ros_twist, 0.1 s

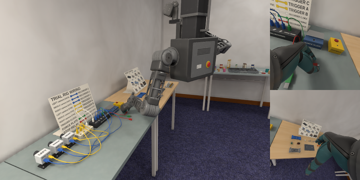R 399 -353 552, 0 0 -100, 100 0 0, 96, tips 15 -12 123, 21 106 124, 4 106 125, -13 107 122. L 512 236 28, 45 -49 -74, -57 -80 19, 14, tips 14 -27 124, 15 -68 126, 6 -43 74, -10 -40 66. Base. Camera -694 1004 681, 77 -56 -30, -60 -80 -4

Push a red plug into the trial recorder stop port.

right_twist: {linear: {x: 0.000, y: 0.000, z: 0.000}, angular: {x: 0.00, y: 0.00, z: 0.00}}
right_gripper: {position: 0.096}
right_thumb: {thumb_x: 0.000, thumb_y: 0.000, thumb_z: 0.000}
right_index: {index_x: 0.000, index_y: 0.000, index_z: 0.000}
right_middle: {middle_x: 0.000, middle_y: 0.000, middle_z: 0.000}
right_ring: {ring_x: 0.000, ring_y: 0.000, ring_z: 0.000}
left_twist: {linear: {x: -0.039, y: 0.057, z: 0.039}, angular: {x: 0.28, y: -0.27, z: -0.53}}
left_gripper: {position: 0.014}
left_thumb: {thumb_x: 0.000, thumb_y: 0.000, thumb_z: 0.000}
left_index: {index_x: 0.000, index_y: 0.000, index_z: 0.000}
left_middle: {middle_x: 0.000, middle_y: 0.000, middle_z: 0.000}
left_ring: {ring_x: 0.000, ring_y: 0.000, ring_z: 0.000}
cmd_vel: {linear: {x: 0.000, y: 0.000}, angular: {z: 0.00}}
